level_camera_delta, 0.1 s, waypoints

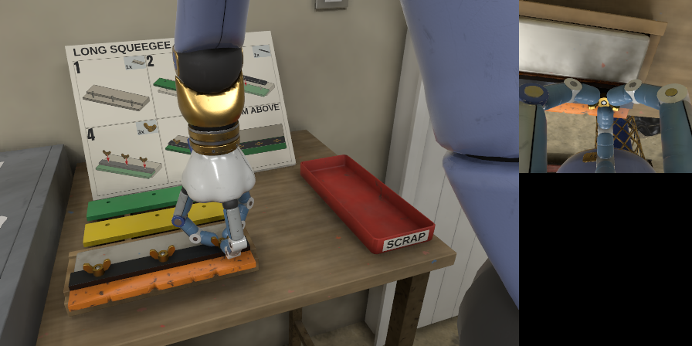R -57 331 420, 0 100 0, 100 0 -8, 11, tips 0 -15 131, 10 5 131, -12 7 132. Base. Camera 381, -1 46 89, 100 2 0

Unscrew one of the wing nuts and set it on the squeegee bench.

R498499500500415500489t500506497i491496494m511494493 B500500500
